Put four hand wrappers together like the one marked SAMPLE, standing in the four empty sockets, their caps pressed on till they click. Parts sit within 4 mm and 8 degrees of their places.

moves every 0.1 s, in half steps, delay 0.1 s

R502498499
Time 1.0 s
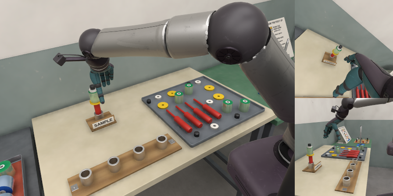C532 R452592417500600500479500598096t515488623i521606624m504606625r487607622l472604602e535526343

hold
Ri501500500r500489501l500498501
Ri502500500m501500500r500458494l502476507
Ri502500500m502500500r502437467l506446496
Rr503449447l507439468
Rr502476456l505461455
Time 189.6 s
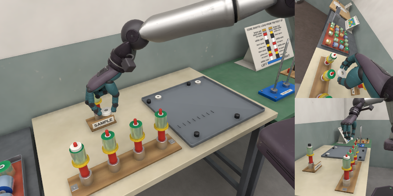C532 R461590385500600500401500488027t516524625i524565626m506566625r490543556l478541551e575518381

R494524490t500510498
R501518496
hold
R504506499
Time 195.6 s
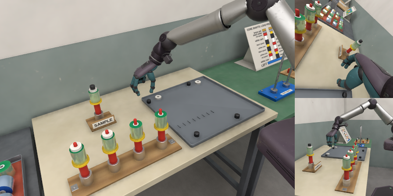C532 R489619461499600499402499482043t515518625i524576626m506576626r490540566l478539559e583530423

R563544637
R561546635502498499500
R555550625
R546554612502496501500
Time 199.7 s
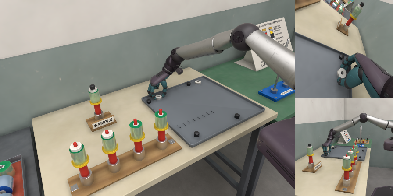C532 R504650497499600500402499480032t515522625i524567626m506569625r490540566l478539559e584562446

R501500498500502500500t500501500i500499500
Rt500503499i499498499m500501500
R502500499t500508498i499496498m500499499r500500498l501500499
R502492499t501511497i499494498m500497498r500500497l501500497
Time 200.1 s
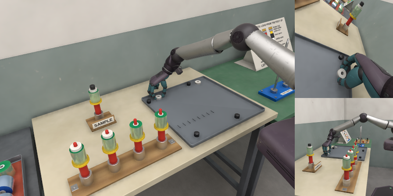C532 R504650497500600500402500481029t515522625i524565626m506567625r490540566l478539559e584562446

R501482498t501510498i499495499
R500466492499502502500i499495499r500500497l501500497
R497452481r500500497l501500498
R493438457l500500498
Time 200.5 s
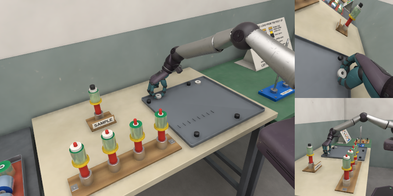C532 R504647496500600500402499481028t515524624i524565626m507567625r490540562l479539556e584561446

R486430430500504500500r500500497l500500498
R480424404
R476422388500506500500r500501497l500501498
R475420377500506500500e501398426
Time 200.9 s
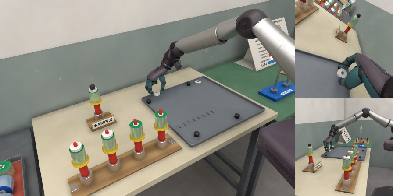C532 R501637486499600500401499483028t515523624i524565626m507567625r490540559l479539554e586549441

R475420371500506500500e499402419
R475420369500506500500r500501498l500501499
R475422371500506500500
R477422371
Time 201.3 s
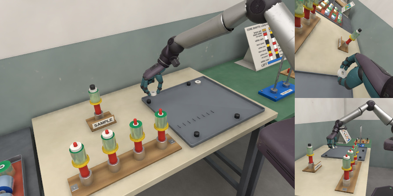C532 R497625467499600500401499486028t515523624i524565626m507567625r490541557l478541552e586533429

R477424371500504500500r499501499l500501499
R477424370500504500500
R475424369500506500500
R475426369500506500500
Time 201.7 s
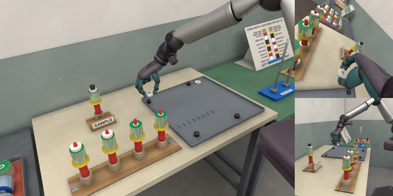C532 R493614447499600500401499489028t515523624i524565626m507567625r490542556l478542551e588522416

R475428371500506500500
R475430371498506499500
R475428371
R475428371500506500500
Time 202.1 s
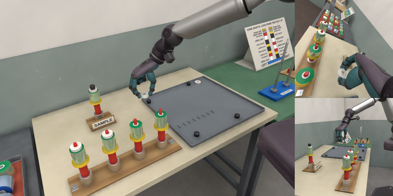C532 R488603427499600500400499492028t515523624i524565626m507567625r490542556l478542551e589514402

R475430371
R474438375500506500500
R475448384
R479470401500504500500
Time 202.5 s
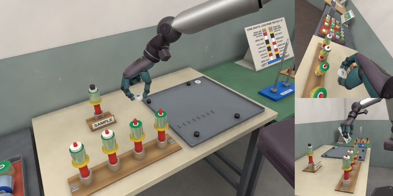C532 R484593408499600500400499495028t515523624i524565626m507567625r490542556l478542551e591510391

R486492422
R493512448
R497522472
R501522490e490504491
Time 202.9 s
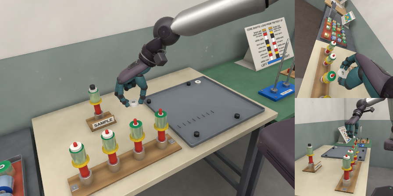C532 R482591396499600500400499496028t515523624i524565626m507567625r490542556l478542551e591509384

R503516497
R504510499
hold
R502504499t502509499i499494499m499496499r500501500
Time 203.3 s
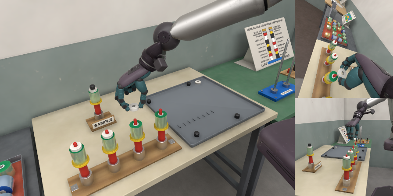C532 R482594395499600500400499496028t515524624i524565626m507567625r490542556l478542551e590509384

hold
hold
hold
Rt501507499i499496499m500498500
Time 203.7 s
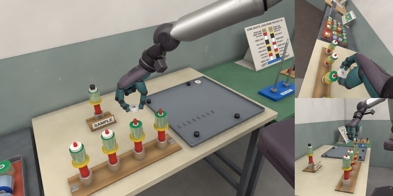C532 R482595395500600500400500496027t516523625i524565626m506566625r490543556l478542551e590509384

Rr500500501l501499501
Rr500499502
Rm500498499l501499502
R502500501
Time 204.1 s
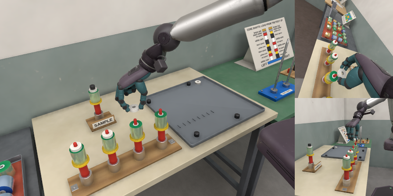C532 R482595395499600500400499496028t516523625i524565626m506567625r490542557l478541552e590509384

R502506501498502501500
R502516501496502501500
R502532499492500500500
R502544499492500500500
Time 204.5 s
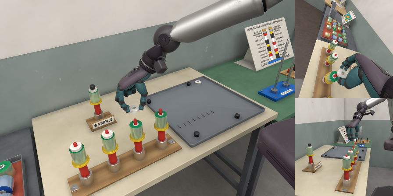C532 R482596395499600498400499497028t516523625i524565626m506567625r490542558l479541553e590510384

R502544499
R502538499496500501500t500507498
R502526499
R502520501
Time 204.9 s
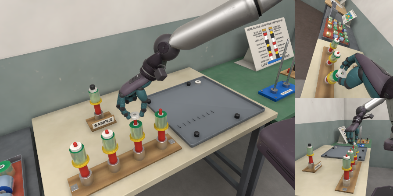C532 R481603395499600495400499497028t515523624i524565626m506567625r490542558l479541553e587511387

R502514501
R502510501
hold
R502502499
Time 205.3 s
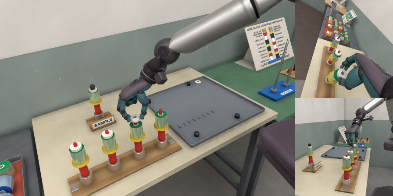C532 R481605395499600495400499497028t515523624i524565626m506567625r490542558l479541553e586512388

hold
hold
R502510499
R502520499
R502524499
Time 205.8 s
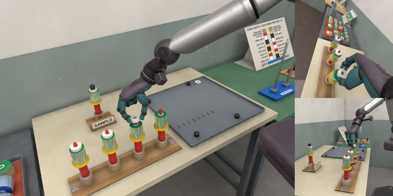C532 R481606395499600495400499497028t515523624i524565626m506567625r490542558l479541553e586512388

R502522499
hold
hold
hold
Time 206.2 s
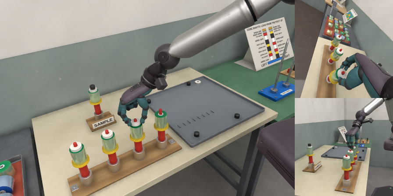C532 R481609395499600495400499497028t515523624i524565626m506567625r490542558l479541553e585513389

hold
hold
R502500501
hold
hold
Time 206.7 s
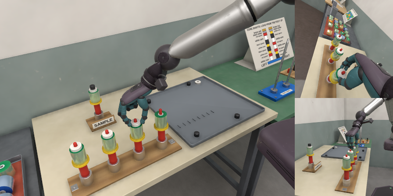C532 R481610395499600495400499497028t515523624i524565626m506567625r490542558l479541553e584513389

Rt500503500i500498500m500499500
Rt500501500i500500501m500500501
R502498501500502500500t500498500i500502500m500502500
R502494501t500496500i500504500m500505500
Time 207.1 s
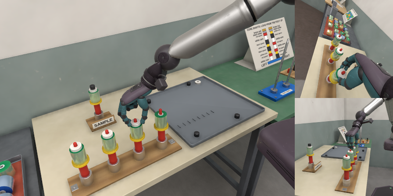C532 R481610395499600495400499497029t515522624i524566627m506567625r490542558l479541553e584513389

R502482501t500495500i500510499m500507500r500500502l500500502
R503468503t500497500i500508499r500498503l500498503
R514450518500498500500t500501500i500504499r500497504l501498503
R527442538r500498504l501499503
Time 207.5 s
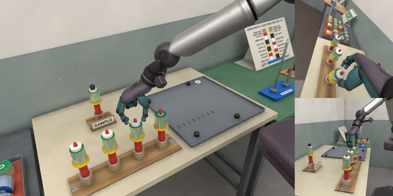C532 R481607395499600495400499498041t515518624i524575626m506574625r490541560l478540555e585513388

R545448570502496501500m501500500r500500502l501499502
R563466596502496501500r500500502l500500502
R577488616502496501500r500500502l500500502
R582506626500496500500
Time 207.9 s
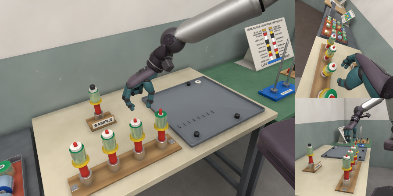C532 R488600406499600496400499496039t515520624i524574625m507574625r490539564l479539558e592510391

R584518628500494500500
R584528628r500501501e527506553
R584532626502494501500
R582534626
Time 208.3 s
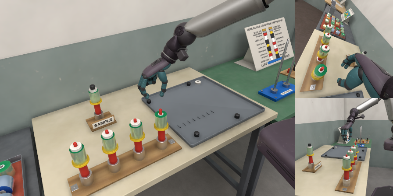C532 R500603426499600496400499493039t515520624i524574625m507574625r490540565l479539559e598510399

R584536628502494501500
R583534632
R583534632502496499500
R581534630502496499500
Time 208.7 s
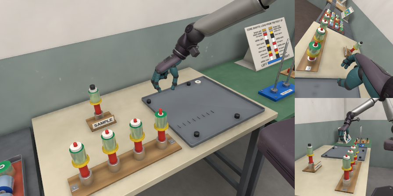C532 R513608446499600496400499490039t515520624i524574625m507574625r490540566l479539559e601512408

R584534628502494499500
R585532631
R584532628502496501500
R582532626502496501500
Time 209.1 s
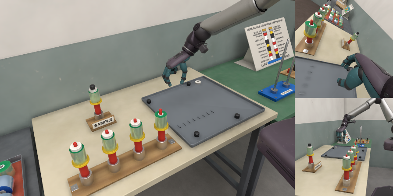C532 R525614467500600497401499488039t515520624i524574625m507574625r490540566l479539559e604517419

R581532623502494501500
R580532627e514556572
R581532630502496501500e513564574
R581532631502496501500e513572576
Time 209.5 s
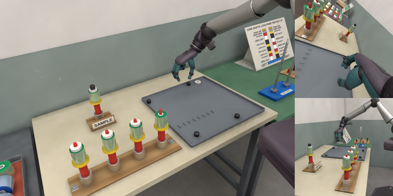C532 R537619487500600498401499485039t515520624i524574625m507574625r490540566l479539559e608524430

R583534632502494501500e517582577
R584536633e517592577
R585540631502494501500
R582542626
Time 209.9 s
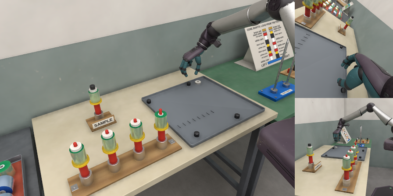C532 R549624508499600499402499483039t515520624i524574625m507574625r490540566l479539559e610536442

R577544616502496501500
R566546601502496501500
R550550578
R535552555
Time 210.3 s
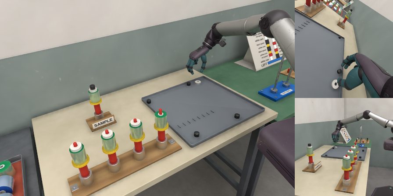C532 R560631526499600499402499480039t515520624i524574625m507574625r490540566l479539559e612554453

R521548530502498499500
R510540515
R505528505
R502518501
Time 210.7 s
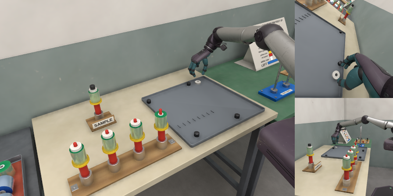C532 R563639531499600500402499479039t515520624i524574625m507574625r490540566l479539559e612567458

hold
hold
hold
hold
hold
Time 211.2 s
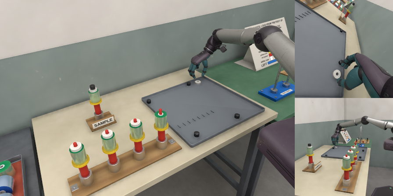C532 R563641532500600500402500479039t515520624i524574625m507574625r490540566l479539559e612569458

hold
hold
R501498496
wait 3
R501508498
R501518496
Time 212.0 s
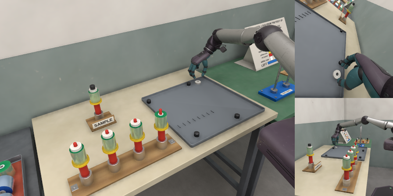C532 R563640531500600500402500479039t515520624i524574625m507574625r490540566l479539559e612569458

R501534496
R501542496
R501542496
R501536496
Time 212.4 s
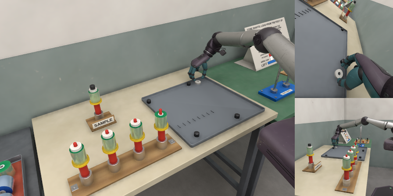C532 R563646531500600500402500479039t515520624i524574625m507574625r490540566l479539559e612571458

R501524496
R503516497
hold
hold
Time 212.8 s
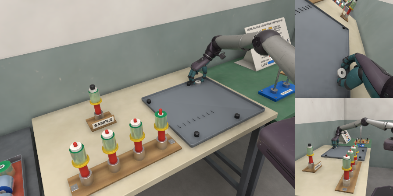C532 R563650531500600500402500479039t515520624i524574625m507574625r490540566l479539559e612573459

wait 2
R501500498t500499500
R502500499t500505500i500495500m500495500
R502500499499502502500
Ri500495500m500495500
R503500497t500505500i500495500m500495500
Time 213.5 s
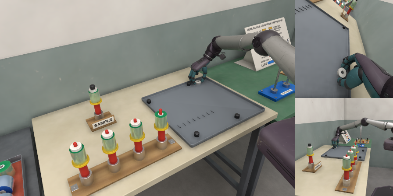C532 R563650531500600500402500479033t515522624i524571625m507570625r490540566l479539559e612573459

R501500496500502500500i500495500m500495500
Rt501500500i500495500m500499500
R501500498500502500500t501504499i500499499m500498499
Rt501509498i499498499m500497498r500500498l500501499
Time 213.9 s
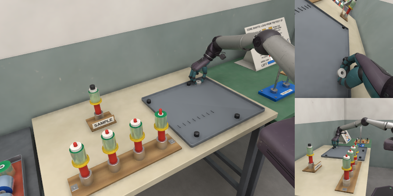C532 R563650531499600500402499480029t514523625i524566626m507567626r490540566l479539559e612573459

R502496499t502511498i499498499m499496499r500500497l501500497
R502488499i499496499
R500476494500502500500m500496499r500500497l501500497
R497462489t500509498r500500497
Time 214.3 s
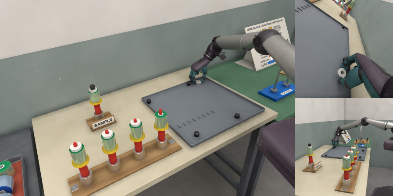C532 R563650531500600500402500481027t515525624i524567625m506567626r490540563l479539557e612572459

R487450472500504500500l500500498
R476442450r500500497l500500498
R465434422499506502500
R455432399500506500500r500501497l500501498
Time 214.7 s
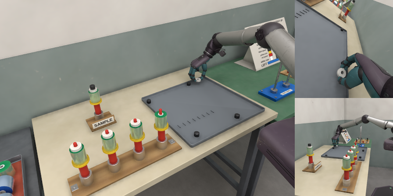C532 R562644528500600500402500482027t515525624i524567625m507567626r490540560l479539554e613564457

R448432385500508500500
R442434377500508500500e487374424
R441436374500508500500r499501499l500501499
R439436372500508500500
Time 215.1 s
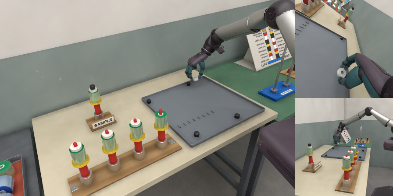C532 R554633512499600500401499486027t515525624i524567625m507567626r490541557l479540552e613543447

R441438372500508500500
R442438370500508500500t500508498r500501499l500501499
R444440369500508500500
R444444369500508500500
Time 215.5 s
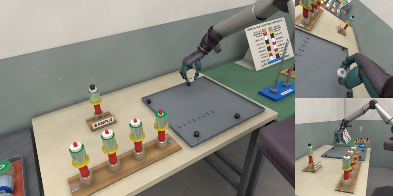C532 R544624493499600500400499491027t515525624i524567625m507567626r490542557l478541551e611527434

R444444369
R444442371498506501500
R443438373498508499500
R443438375500508500500
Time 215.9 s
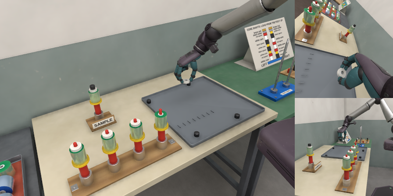C532 R535615473499600500400499494027t515525624i524567625m507567626r490542556l478542551e610516420

R441436372500508500500
R441438372500508500500
R441438372500508500500
R441440372500508500500
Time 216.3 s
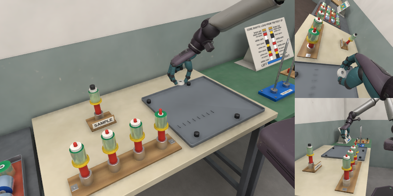C532 R526606453500600500400500499027t515525624i524567625m507567626r490542556l478542551e610509406

R442440370499508502500
R442442370499508502500
R441444372499508502500
R441446374500508500500
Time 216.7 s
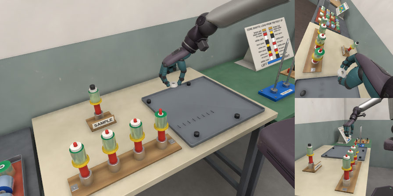C532 R517597434499600500400499503027t515525624i524567625m507567626r490542556l478542551e611505394

R445452382
R450464393500506500500
R459484412499506502500
R471508438
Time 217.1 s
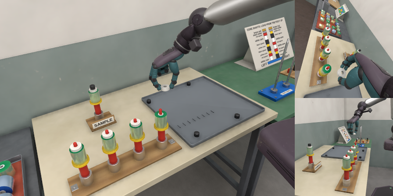C532 R508590415500600500400500507027t515525624i524567625m507567626r490542556l478542551e611503386

R483522462
R492528483
R498524493
R501516498
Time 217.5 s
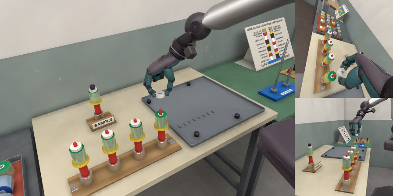C532 R504592407499600500400499509027t515525624i524567625m507567626r490542556l478542551e609503385

R502510499
hold
R502504499
hold
